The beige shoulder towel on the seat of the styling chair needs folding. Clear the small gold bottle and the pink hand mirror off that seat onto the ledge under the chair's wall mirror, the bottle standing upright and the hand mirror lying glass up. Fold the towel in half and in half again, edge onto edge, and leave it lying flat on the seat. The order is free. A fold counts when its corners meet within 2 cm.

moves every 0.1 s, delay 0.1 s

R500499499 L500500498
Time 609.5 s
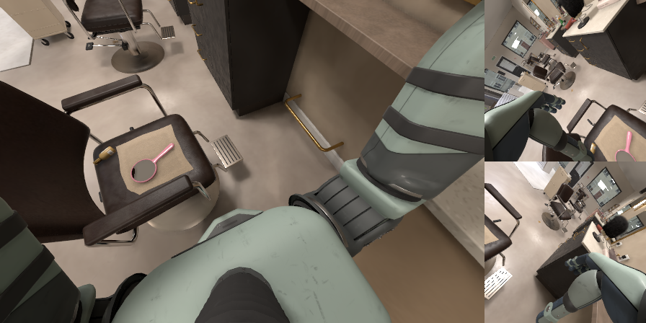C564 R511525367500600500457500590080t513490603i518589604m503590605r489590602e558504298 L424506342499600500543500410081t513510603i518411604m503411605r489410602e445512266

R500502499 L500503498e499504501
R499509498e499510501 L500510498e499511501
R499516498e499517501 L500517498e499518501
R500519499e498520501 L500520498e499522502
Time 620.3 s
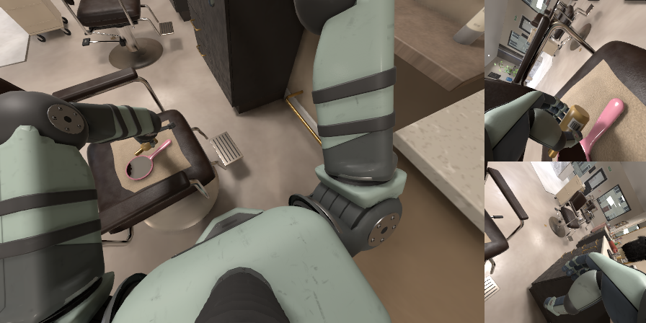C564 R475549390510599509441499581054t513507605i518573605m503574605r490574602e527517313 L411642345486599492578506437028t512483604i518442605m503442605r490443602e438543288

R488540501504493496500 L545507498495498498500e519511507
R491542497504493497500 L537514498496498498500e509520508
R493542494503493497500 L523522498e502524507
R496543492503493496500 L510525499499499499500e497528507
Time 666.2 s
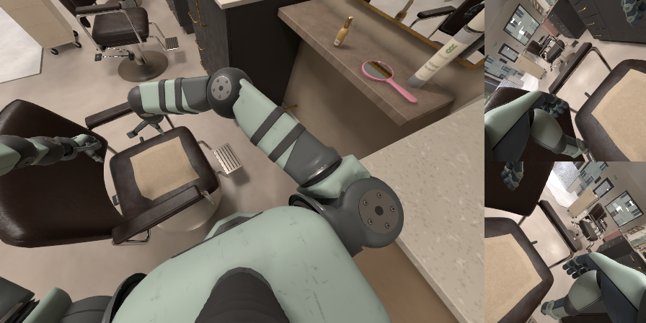C564 R418630354499600501437498578063t513502604i518578606m503578605r490579602e497556317 L371630326499600501550501414063t513499605i518422605m504423605r490422602e400532256

L501499499
hold
hold
hold
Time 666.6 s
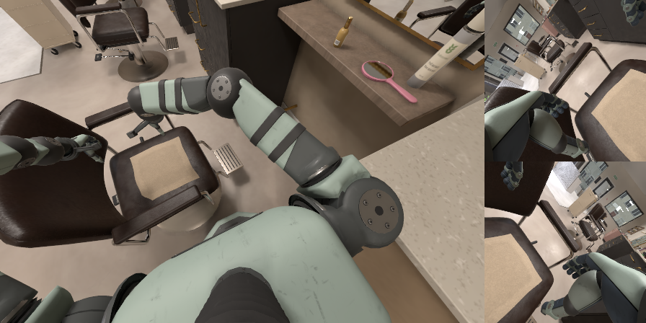C564 R418630354499600501437498578063t513502604i518578606m503578605r490579602e497556317 L371630326499600501550501414063t513499605i518422605m504423605r490422602e400531256

R502501500 L501500500
R501505500e499509499 L501505500e501507503
R501511499e499516499 L501511500e501514502
R501517499e499521499 L501517499e500520501
R502522500e499524499 L501521499e499524502
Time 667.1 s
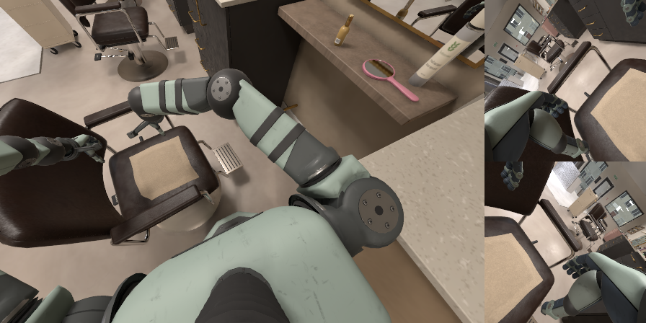C564 R418630354499600501437499578063t513502604i518578606m503578605r490579602e497557317 L371630326499600501550501414063t513499605i518422605m504423605r490422602e401531257

R502526500e498527499 L501526499e499527504
R501526499e498527499 L501526500e499527503
R501522499e498525499 L501522500e499525502
R501519499e499523499 L501519499e500523501
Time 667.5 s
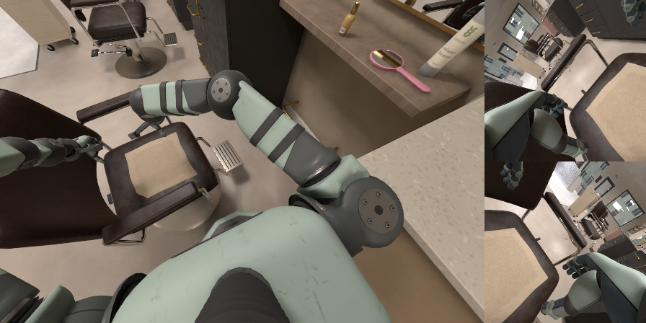C564 R418631354499600501437499578063t513502604i518578606m503578605r490579602e497559317 L371632326499600501550501414063t513499605i518422605m504423605r490422602e400534257

R502520499e499524499 L501520499e500523502
R502521499e499524499 L501521499e500524502
R501522500e498525499 L501522500e499525502
R501521500e498524499 L501521500e499524501
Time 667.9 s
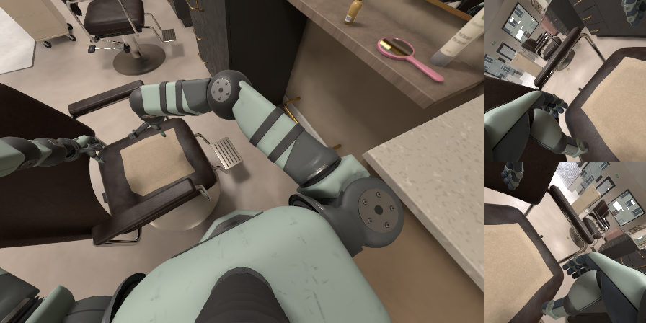C564 R418631354499600501437499578063t513502604i518578606m503578605r490579602e497559318 L371632326499600501550501414063t513499605i518422605m504423605r490422602e400534257

R501520499e499523499 L501520499e500523502
R501519499e499523499 L501519499e500522501
R502519499e499523499 L501519500e500522501
R502520500e499523499 L501519500e500523501
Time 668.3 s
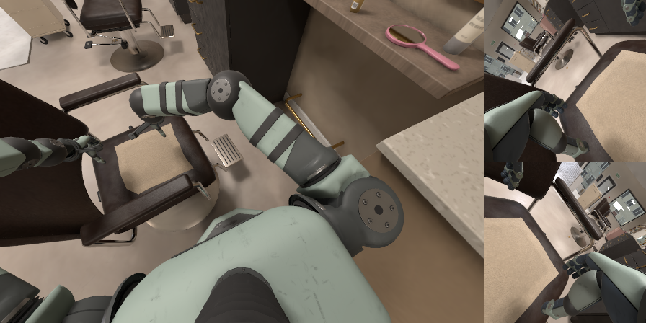C564 R418631354499600501437498578063t513502604i518578606m503578605r490579602e497559318 L371632326499600501550501414063t513499605i518422605m504423605r490422602e400534257

R501517500e499522499 L501517500e501521500
R501511500e499517499 L501511499e501516499
R501505499 L501505499
hold
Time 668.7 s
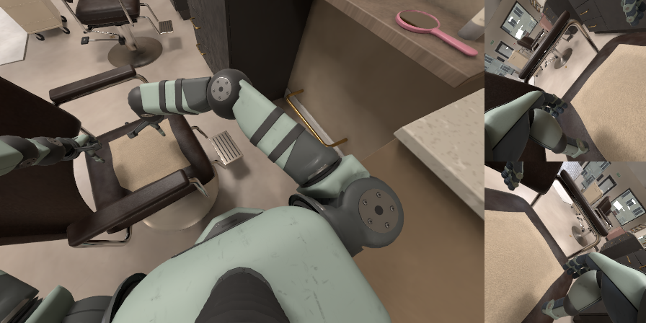C564 R418629354499600501437498578063t513502604i518578606m503578605r490579602e497556317 L371630326499600501550501414063t513499605i518422605m504423605r490422602e401531257

hold
hold
hold
R502515499t500499500m500501500 L501515500t500502500i500499500m500498500r500499500
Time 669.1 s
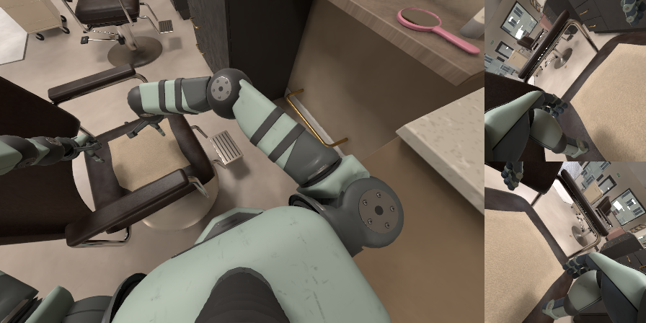C564 R418630354499600501437498578063t513502604i518578606m503578605r490579602e497557317 L371630326499600501550501414063t513499605i518422605m504423605r490422602e401531257

R503529499t500495500i500504500m500504500r500504500 L500530499t500504500i500496500m500496500r500496500
R502537499 L500538499m500496500
R502535498500500500500r500503500 L500536500
R502533498 L500534499
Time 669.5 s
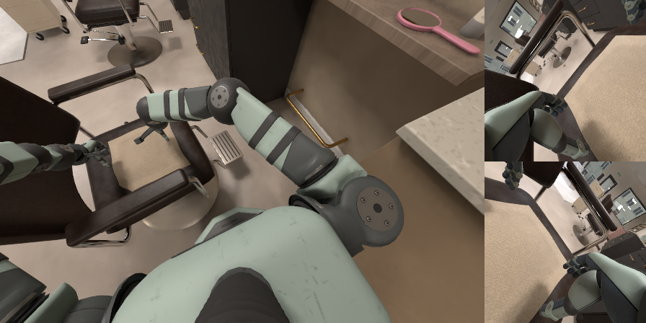C564 R419642353499600501437499578071t513497604i518582606m503581605r490582602e496565317 L371643326499600501550501414071t513502605i518419605m504419605r490418602e398541262

R502531498 L500532499
R502523499 L500524499
R502515499 L501516500
R501506499 L501506500
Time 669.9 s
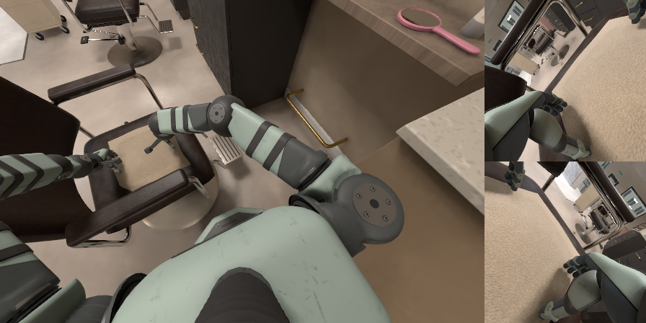C564 R419654353499600501437499578072t513497604i518582606m503581605r490582602e494572316 L370655326499600501550502414073t512504604i518418605m504419605r490418602e397550265

Lt500499500
hold
Rt500501500
hold
R501502499 Lt501498500
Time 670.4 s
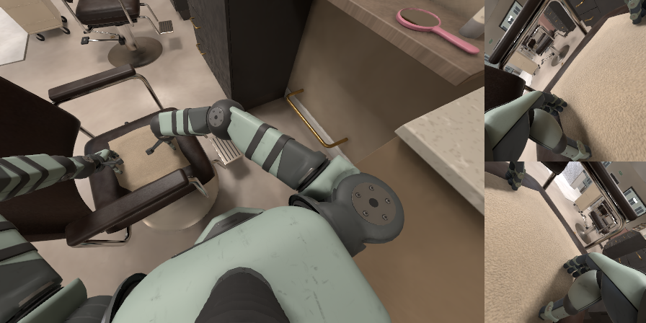C564 R419654353499600501438499578073t513496604i518582606m503581605r490582602e494573316 L370655327499600501550502414073t512504604i518418605m504419605r490418602e397550266

R501503499t500503500i500499500m500498500r500498500 Lt501497500i500501500m500502500r500501500
Rt500506500i500496500m500495500r500495500 Lt501494500i500505500m500505500r500504500
hold
Ri500496500 Lt501492501i500502500m500502500r500505500
Rt500509501r500496500 Lt501480501i500508501m500505501r500506500
Rt501520500i500491500m500495500r500495500 Lt502469498i500514500m500509500
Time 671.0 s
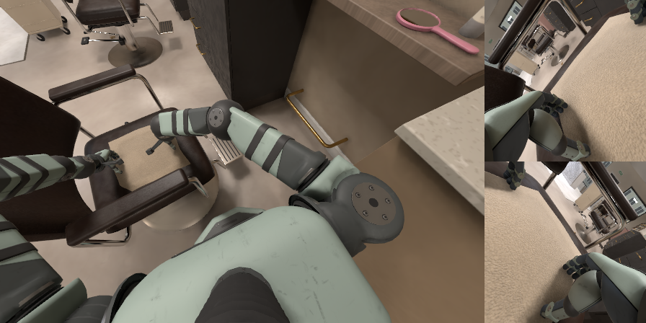C564 R419655353499600501437499578066t512499604i518578605m503577605r490577602e493573316 L370655327499600501550501413068t512502604i518422605m504421605r490423602e397550266

Rt502531498i500486501m500492500 Lt502467497i499515500m500509500
Rt503531495i500484499m500490499r500496500 Lt502470495i499514499m500509499r500503500
Rt503527494i500484498m500488499r500494500 Lt502475492i500516496m500513498r500506500
Rt502516495i500485497m500487499r500492500 Lt500490497i500512497m500512499r500509500
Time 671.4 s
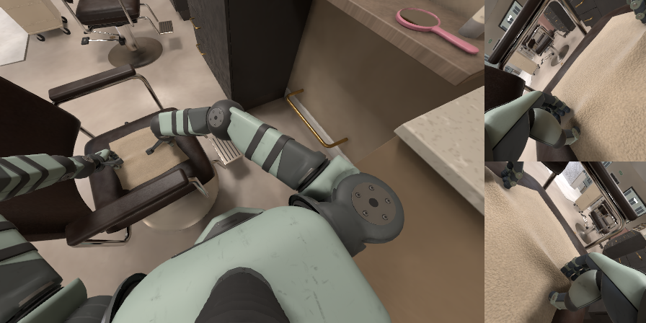C564 R419655353499600501437498578021t514531601i518562605m504567604r490571602e494573316 L370655327499600502550502413016t514466600i517439605m504435604r490429602e397550266

Rt500503500i500491499r500490500 Lt499501501i500507499r500511500
R502501499t499496502i500497499m500493500r500489500 Lt499508504i500500501m500504501r500511500
R502501499t499493503i500499500r500489500 Lt499508503r500510500
Rt499493503i500501501m500498501r500492500 Lt499507502i500499501r500508500
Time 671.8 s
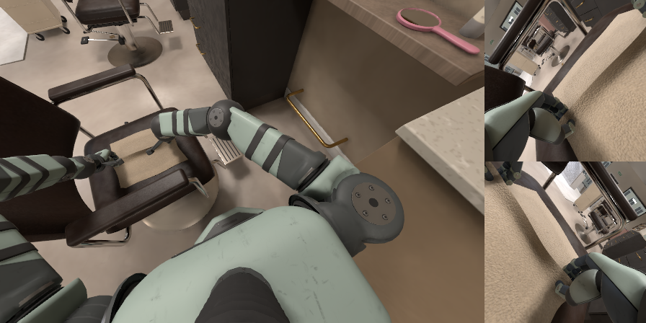C564 R419655353499600501437498578009t514534601i518555604m504557604r490560602e494573316 L370655327499600502550502413011t514467601i517446604m504442604r490441602e397550266

Rt499494502 L501502498t500505502
Rt499494502i500503501m500501501r499500500 Lt500506502i500497501m500500501r499500500
Rt499490502i500505501m500503501r500505500 Lt500509502i500495501m500498501r500495500
Rt499488502i500506501m500505501r500507500 Lt499512502i500494501m500496501r500492500
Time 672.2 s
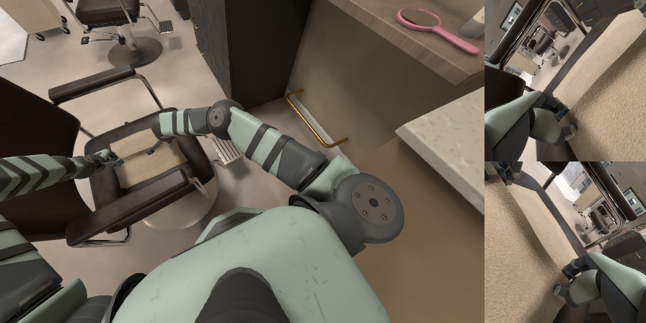C564 R419655353499600501437498578014t513529603i518555605m504556605r489554602e494573316 L370655327499600502550502413014t513471603i517445604m504443605r489446602e397550266

Rt500489502r500506500 Lt499512502i500494501
Rt500490501i500505500m500504500 Lt499512502i501495501m500496501
Rt500491501m500503500 Lt499512501
Rt500492501i500503500m500503500 Lt499512501i501497500
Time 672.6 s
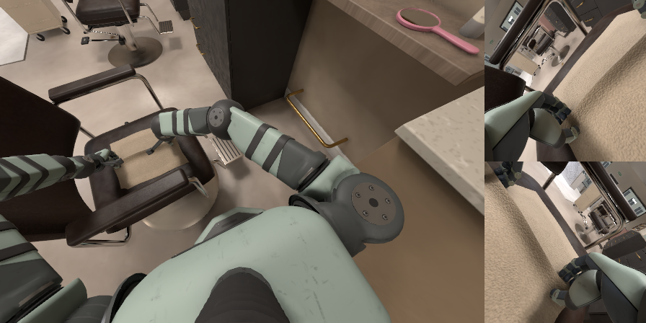C564 R419654353499600501437498578028t513520604i518561605m504560605r489561602e494573316 L370655327499600502550502414025t513477604i518439606m504439605r490439603e397550266

Rt500499501i500500501m500500501r500498500 Lt499503501i500502500m500501500r500503500
Rt500504500i500496500m500496500r500495500 Lt500498501i500506500m500505500r500505500
Ri500495500 Lt500492499i499507499m500503499r500505500
Rt500501500i500498500m500499500r500496500 Lt502480495i499512497m500506498r500505500
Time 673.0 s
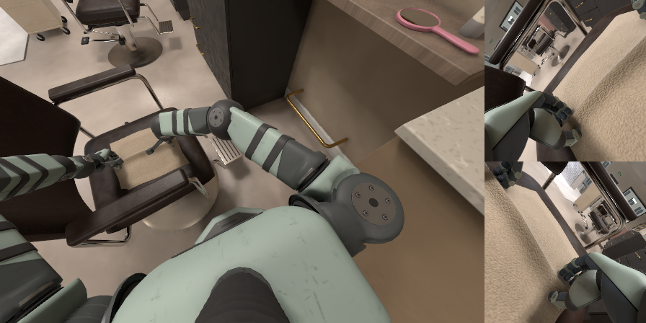C564 R419654354499600501437498578028t513519605i518560606m504560605r489558602e494573316 L370655327499600502550502414025t513479604i518442606m504441605r490442603e397550266

Rt501511497i500494498m500498499r500496500 Lt503472490i499515495m500508497r500504500
Rt502521494i500488497m500495499 L500503499r500504500
Rt503527490i499484495m500493498 Lt501488495i500508498m500505499r500504500
Rm500493498r500498500 Lt500494498i500505500m500502501r500504500
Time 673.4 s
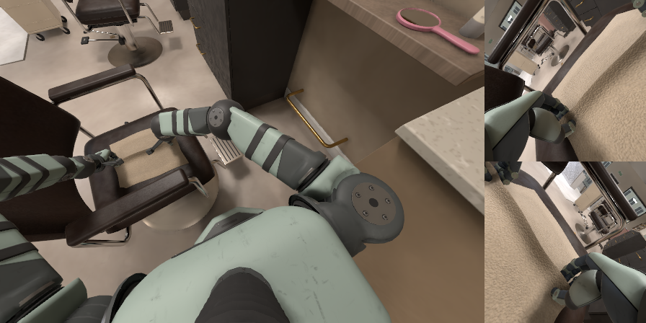C564 R419655353499600501437498578009t513532601i518552604m504556604r489554602e494573316 L370656327499600502550502413003t514465601i517450603m504449603r490447603e397550266

Rt502513495r500497500 Lt500498499i500503500m500500501
Rt502513495 Lt500495499i500504499m500501501r500503500
Rt502515493i500488496m500496499r500497500 Lt501486494i500510497m500504499r500503500
Rt502516493m500495499 Lt501482492i500512496m500506499
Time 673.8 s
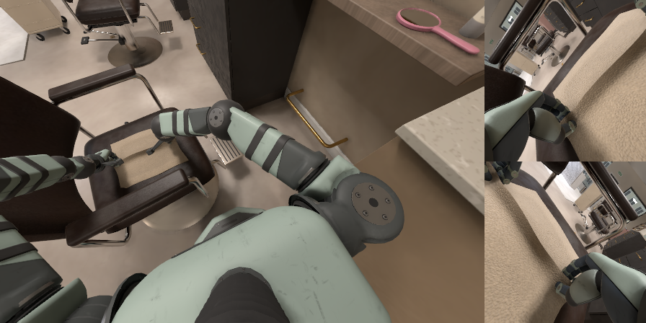C564 R419655353499600501437498578004t513535601i517551604m504552603r489551602e494573316 L370655327499600502550502413003t514466602i517451604m504450604r490451603e397550266

Ri500487496 Lt501481491m500505498
Rt502517493i500486496m500495499r500498500 Li499513495m500505498r500501499
Rt502517492m500494498 Lt501481491m500505498r500502500
Rt502518491i500485495r500498500 Li499514495r500502500
Rt502519491m500493498r500498500 Lt502481490
R501500499 L501501499t502480490m500506498
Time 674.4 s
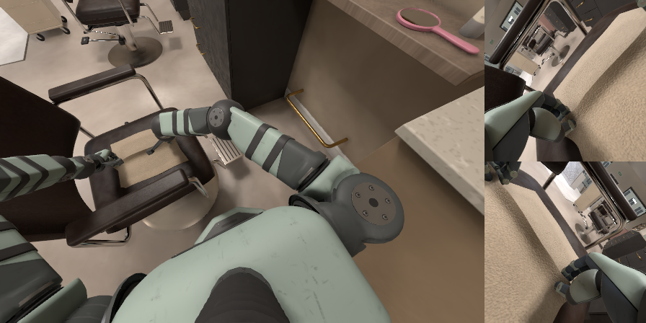C564 R419655353499600501437498578003t514535602i517550605m503551604r489547602e494573316 L370655327499600502550502414000t515465602i519451605m503452604r490455602e397550266

R501494499i499485494 L502495498i498514494r500501500
R501486499t502521490i499484494m501493497r500498500 L502486498
R501472499 L501472499t501479490i498515494m501506498r500501500
R502465499 L501465499
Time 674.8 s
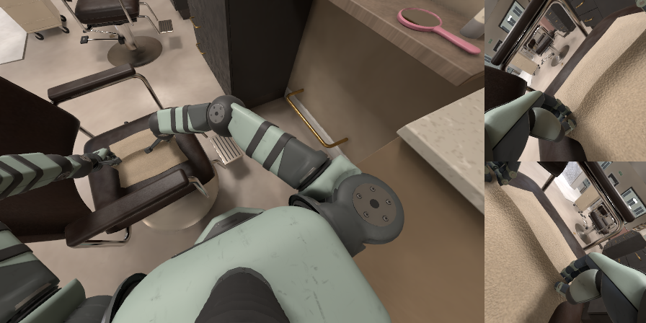C564 R419649353499600501437499578002t513535602i517550605m504549604r489545602e495568317 L370650326499600501550501414000t514465602i518451605m503453604r490456602e398545263

R502475499 L501475499r500501500
R501491499i500483493 L501491500t501478489i498516493m500507497r500501500
R500499500
Lr500501500
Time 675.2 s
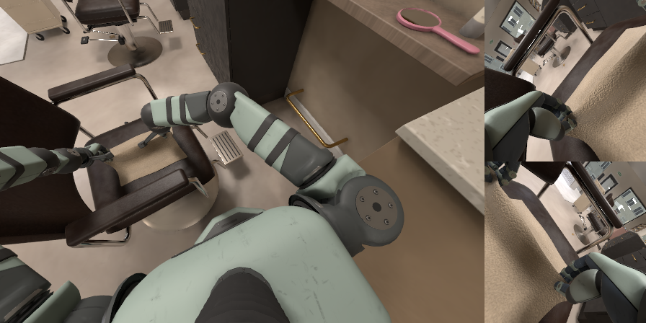C564 R419643353499600501437499578002t514535603i518550605m504549604r489545602e496564317 L370644326499600501550501414000t515464603i521452605m503453604r490457602e398541262

Rm500493497
hold
Rt502522489 L502498500
Rr500499500
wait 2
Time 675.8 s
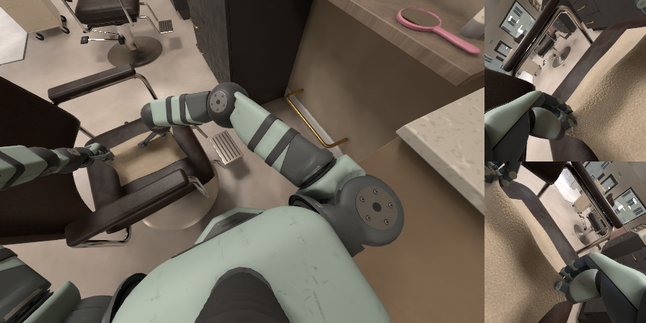C564 R419643353499600501437499578002t514535603i519550605m504549604r489544602e496564317 L371643326499600501550501414000t516464603i521452605m503453604r490457602e398540262

hold
R509484492500499500500e509488508 L509484491500499500500
R517470484500498500500 L518470483
R521462481500498500500 L522462479500498500500
R520464480500498500500 L521465478500498500500
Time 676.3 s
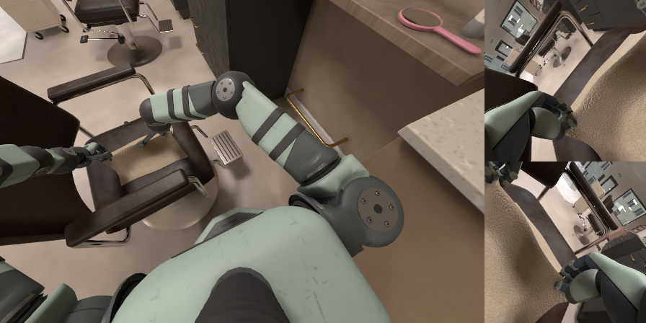C564 R423635349499600501436499577002t514535603i519550605m504549604r489544602e502554322 L375635322499600501551501414000t516464603i521452605m503453604r490457602e401530256

R521469478500498500500 L521469477
R522474475 L522473475500499500500
R523480473499499500500 L524478472
R523487472 L524485471e507483478
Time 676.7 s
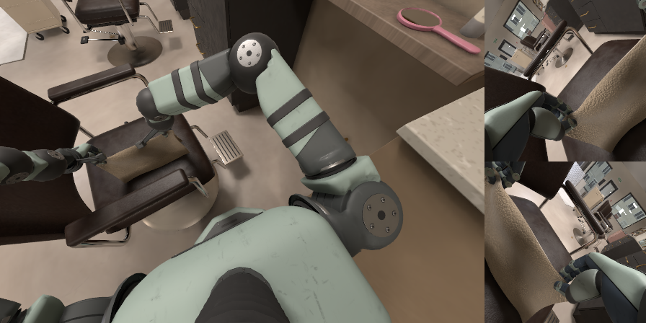C564 R432622339499600501434498575002t514535603i519550605m504549604r489544602e511542323 L384622311499600502553502415000t516464603i521452605m503453604r490457602e406518245

R520494475 L522492473e504488481
R515502480 L518499477e502493488
R507511492 L510509489e497503502
R499520504 L501518502e492513514
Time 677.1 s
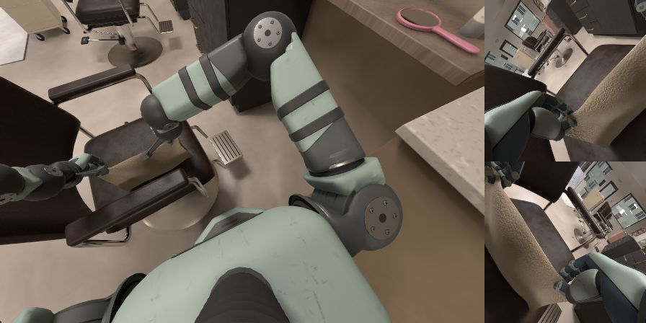C564 R440621330499600501434499575002t514535603i519550605m504549604r489544602e513540324 L392621301499600502553502416000t516464603i521452605m503453604r490457602e406515240

R492523515 L493523513e490519522
R490523519 L489523519e490521524
R489522520 L488521520500499500500e491522524
R489522520 L488521521
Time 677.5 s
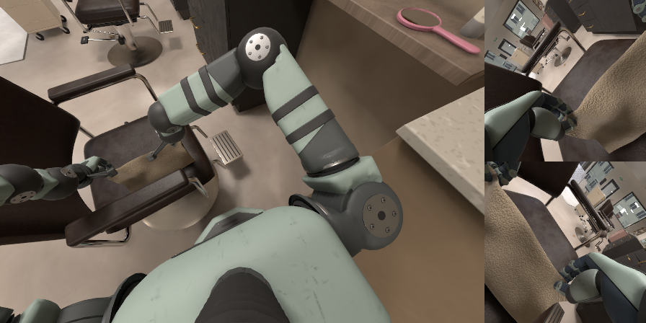C564 R436631336499600500434499575002t514535603i519550605m504549604r489544602e510548325 L389630307499600501554501416000t516464603i521452605m503453604r490457602e402523249

R489522520 L487522521
R489521520 L488522520
R489521520 L488521520
R489519519501500500500 L489519520
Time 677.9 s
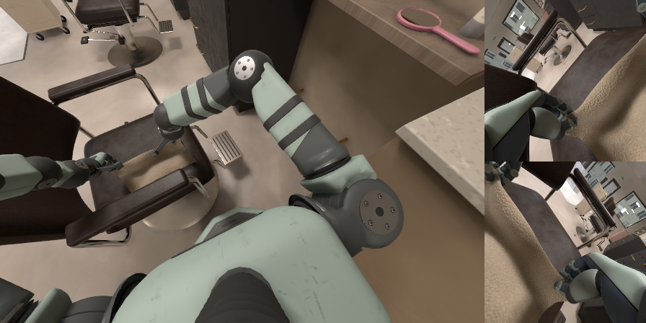C564 R431641345499600500434499575002t514535603i519550605m504549604r489544602e506556325 L383640316500600501554501416000t516464603i521452605m503453604r490457602e400533258

R490517517 L490517518
R491515516 L490515516
R492513515 L491513516
R493511514t502521489m500493497 L492511514i495515494
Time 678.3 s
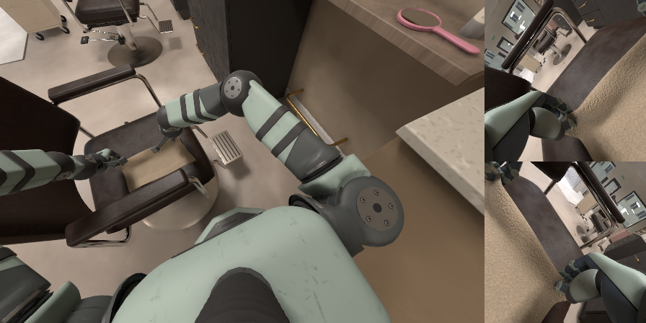C564 R426648352500600501434499575002t514535603i519550605m504549604r489544602e501564323 L379648324500600501554501416000t516464603i521452605m503453604r490457602e400542264

R496506509t500511495i498491496m499499499r500506501 L495506508t499489495i496508497m500500499r499494501
Rt499491501i499506500m499510501r500517501 Lt498509501i498493500m500487501r500487501
Rt498477502i499516500m500516501r500520500 Lt499524502i500482500m500481501r500478500
Rt499474502i500518500m500517500r501514499 Lt499527502i500481500m500483501r501484499
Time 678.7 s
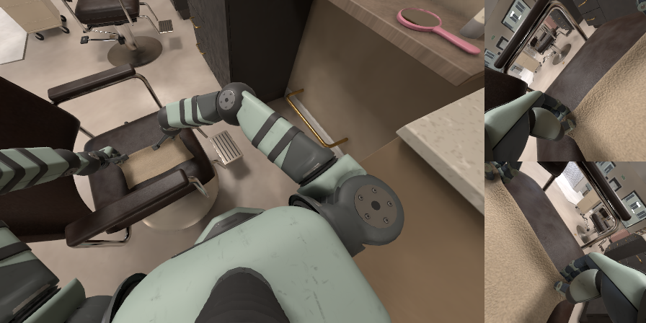C564 R424651355499600501434499575009t514532603i517553605m503555605r489554603e500567322 L377650327500600501554501416007t513467603i518448605m503447605r489449603e400544266

Rt499481501i500513500m500510500r500510499 L500499500m500489500
Rt500493500i500505500r500506499 Lt500508500i500495500r500493499
Rr500504500
hold
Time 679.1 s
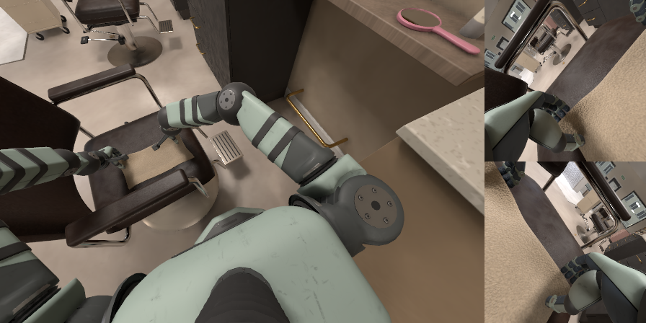C564 R424651355499600501434499575045t512510605i517569606m503568605r489568602e500567322 L377650327500600501554501416046t512490605i518431605m503432605r490434602e400544266

hold
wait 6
R501498500 L501498499
R501489500 L501488499
R501478499e503491503 L501478500
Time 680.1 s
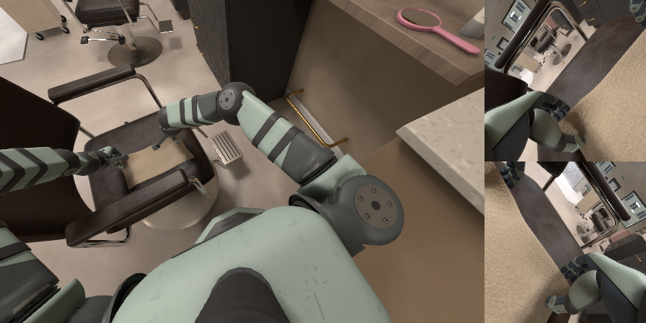C564 R424649355499600501434499575045t513510605i517569606m503568605r490569602e500566322 L377649327500600501554501416046t512490605i518431606m503432605r489431602e400543265

R501472499e504488503 L501473500
R501475500e502486500 L501475499
R500484500e501491499 L501483499
R501494499
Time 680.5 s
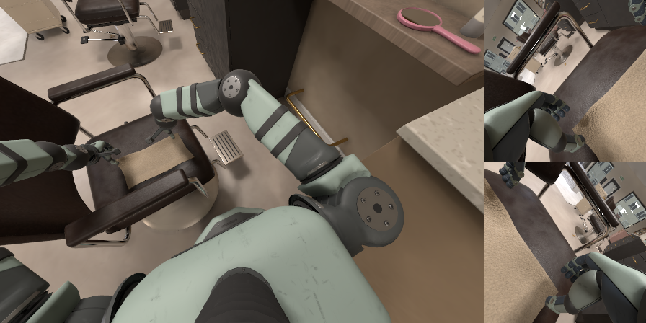C564 R424639355499600501434499575045t513510605i517569606m503568605r490569602e502560323 L377639327500600502554501416046t512490605i518431606m503432605r489431602e401536262

hold
hold
R499486495500495500500t500499500i500501500m500502500r500501500 L504486502500506501500t500501500i500499500m500498500r500498500
R498475491500490500500t500495500i500505500m500505500r500505500 L507474503500512501500t500505500i500495500m500495500r500495500
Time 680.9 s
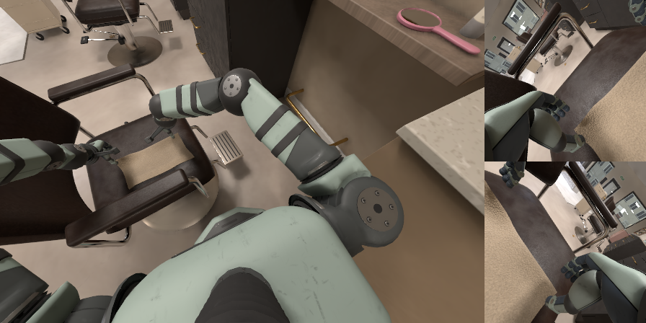C564 R424638354500600501432499573045t513510605i517569606m503568605r490569602e503558323 L377637327499600501551501414046t512490605i518431606m503432605r489431602e402534261

R498477488500487500500t500492500i500508500m500508500r500508500 L510477504500516500500t500508500i500492500m500492500r500492500
R497488487500486500500t500489500i500510500m500510500r500510500 L510488504500517500500t500510500i500490500m500490500r500490500
R496495486499485500500t500489500i500511500m500511500r500511500 L509496505500518500500t500511500i500489500m500489500r500490500
R496497486500484500500t500489499i500510499m500511500r500510500 L510498505500518500500t500511499i500489499m500489500r500489500
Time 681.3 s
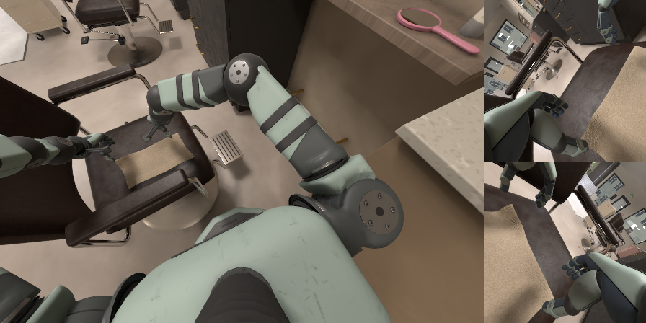C564 R422631349500600501418499558068t512499605i518580606m503579605r490580603e506553324 L381631329499600501528501404068t512501605i518420606m503420605r489420602e401531258

R496499486500484501500t500489498i500510498m500511499r500510499 L511499505500518500500t500511498i500490498m500489499r500489499
R497500486500484501500t500489496i500510496m500511497r500511497 L510499505500518500500t500511496i500490496m500489497r500488497
R497501485500484500500t500491496i500509496m500509497r500510496 L510500504500518500500t500509496i500492496m500491497r500491497
R496500485500484500500 L510500504501518500500
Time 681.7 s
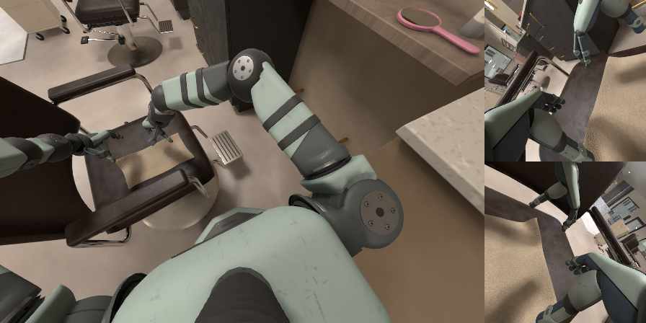C564 R420632343499600501407499537080t513486601i518591603m503593603r489593600e507552325 L385631331500600501502501400081t512514602i518407602m503407603r489406600e400533258

R496500486499484500500m500503499 L510500505501518500500
R497500486499484500500r500501500 L510500505500518500500
R497500486500484500500 L511499505500518500500
R497500486500484500500i500504498 L511499504500518500500
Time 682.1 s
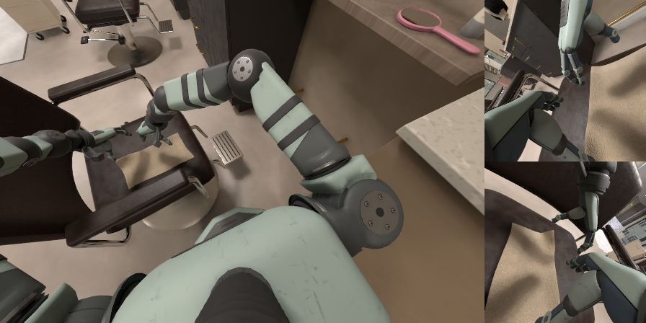C564 R419632337499600500401499513080t512484600i517592603m503596602r489596599e507553325 L389632334500600501475501403081t512516600i518405601m503405602r489404599e399537260

R496500485500485500500 L510500505500518501500
R496500485500485500500 L510500505500518501500
R496500486500484501500 L510500505500518500500
R497500486500484501500 L510500505500517500500
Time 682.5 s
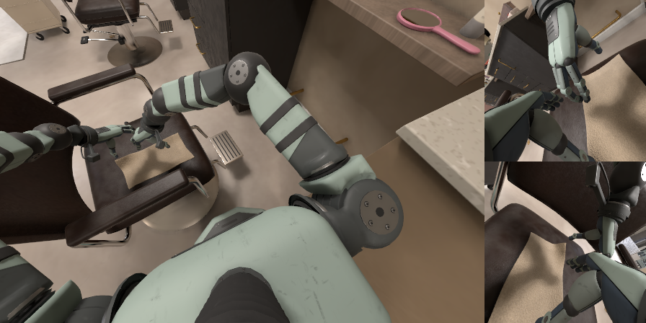C564 R416632330499600500401499486080t512484600i517593603m503596602r489596599e505553324 L394632336500600501447501415081t512516600i518405601m503405602r489404599e400541264

R497501485500484500500 L511500505501517500500
R497500485500484500500 L511500504501518500500
R496500486500484500500 L510500504500518500500
R496500486500485500500 L510500505500518500500
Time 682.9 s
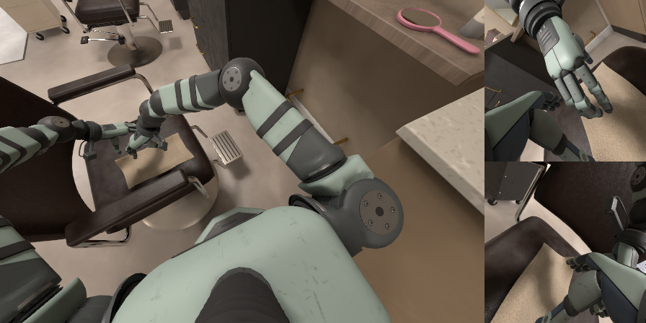C564 R415633324499600500407499463080t512484600i517593603m503596602r489596599e502555321 L398632339501600501426501433081t512516600i518405601m503405602r489404599e400547268

R497500486500485500500 L510500505500518500500
R497500486500485500500 L509500504500516500500
R499500491500491500500 L506499502500510500500
hold
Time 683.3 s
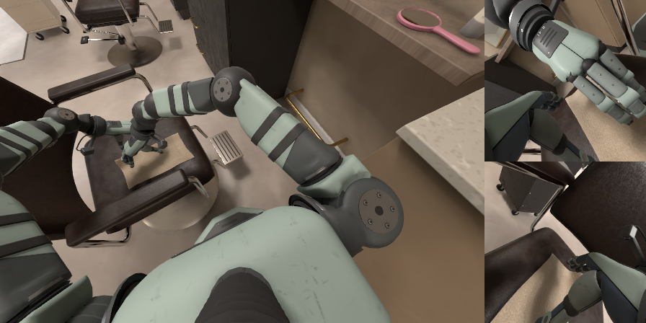C564 R413633320499600500414499448080t512484600i517593602m503596602r489596599e498557319 L401633340501600501415501448081t512516600i518405601m503405602r489404599e401553271

hold
R501499500500500500500
hold
Ri500502498
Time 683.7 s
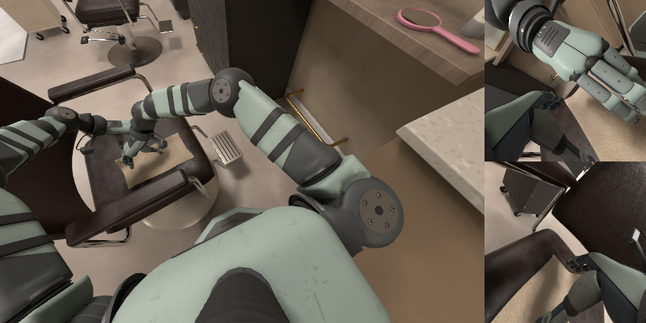C564 R413633320499600500415499448080t513484600i517594602m503596602r489596599e498557319 L401633340501600501414502448081t512516600i518405601m503405602r489404599e401553271

R501501500t500499500 L502502500t500501499i500499499m500498499r500499499
R502513500t500496498i500506496m500504497r500504497 L504514502t499505498i500495497m500495497r500495497
R504527501t500494497i501511494m500506496r500506496 L505526505t501506496i500494496m500494496r500494496
R505534502t499495497i501510494 L506533506500500501500t501505497
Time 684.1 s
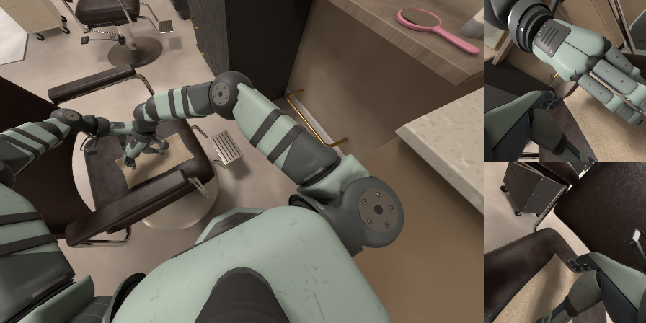C564 R414639320499600499415499448080t513480599i517596601m503599600r489599597e497561319 L402639341501600501414501448081t512520598i518401598m503400600r489400597e402558273

R504533503t498497498i500507495 L506533505t499502498
R504531501t500499498 L506532504t500501499
R504528501t501499499i500503497 L505529504
R503521501i500503497 L504522503
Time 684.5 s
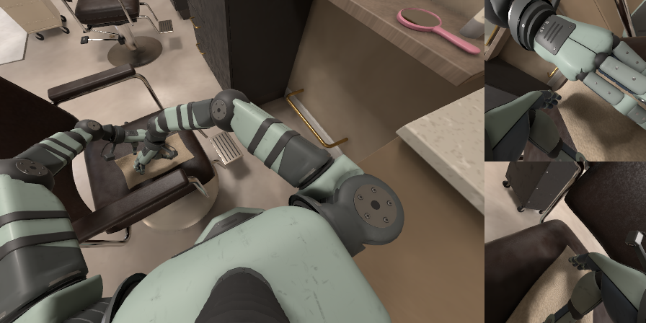C564 R415653321499600499415499448080t512478596i517600599m503602598r489602595e496571318 L404653344501600501414501449081t513523596i518399597m503398598r489398595e404571276

R502514500i500503497 L502514500
R502506499i500503497 L501505499
Ri501503496
L500502499m501500500
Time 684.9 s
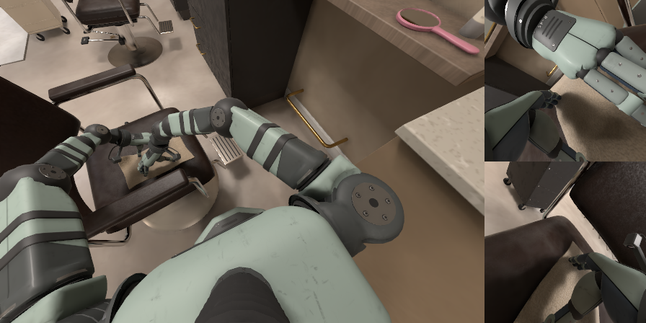C564 R415656321499600500415499448080t512477596i517602598m503602598r489602595e495574318 L404656344500600501414501448081t513523596i518399597m503398598r489398595e404575277

Ri501501496m501500500 Li499500500
Rt500501500i500499498
Ri500499501
Rt500505503i500500501m500498501r500497502 L501502498
Rt501511505i500497502m500496501r500496502 L501503498t499498501i500502501m500502501r500502501
